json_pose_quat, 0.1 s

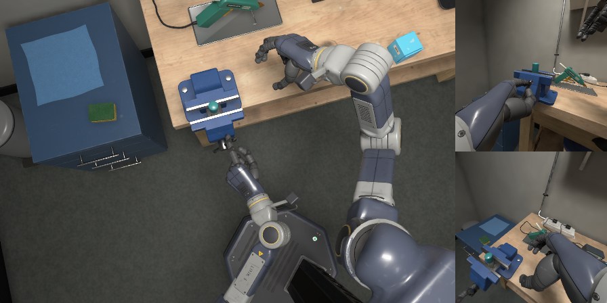R 427 -455 1139, 26 34 -90, 83 -55 3, 55, tips 15 12 124, 24 82 125, 6 82 125, -10 40 66, -21 39 59. L 386 -295 943, 31 -73 -61, -92 -5 -40, 0, tips 33 -78 94, 30 -119 117, 5 -40 64, -10 -37 59, -22 -38 55. Camera 372 -177 1899, 6 -10 -99, -87 -49 -1
{"right": {"position": [0.427, -0.455, 1.139], "rotation": [0.091, -0.857, -0.466, -0.201], "gripper": 0.055, "thumb": [0.015, 0.012, 0.124], "index": [0.024, 0.082, 0.125], "middle": [0.006, 0.082, 0.125], "ring": [-0.010, 0.040, 0.066], "little": [-0.021, 0.039, 0.059]}, "left": {"position": [0.386, -0.295, 0.943], "rotation": [0.141, 0.593, -0.674, 0.418], "gripper": 0.000, "thumb": [0.033, -0.078, 0.094], "index": [0.030, -0.119, 0.117], "middle": [0.005, -0.040, 0.064], "ring": [-0.010, -0.037, 0.059], "little": [-0.022, -0.038, 0.055]}}

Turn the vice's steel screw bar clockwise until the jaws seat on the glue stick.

{"right": {"thumb": [0.015, 0.013, 0.124], "ring": [-0.010, 0.041, 0.065]}, "left": {"position": [0.371, -0.309, 0.926], "rotation": [0.140, 0.591, -0.677, 0.416], "thumb": [0.033, -0.078, 0.095], "index": [0.032, -0.113, 0.120]}}
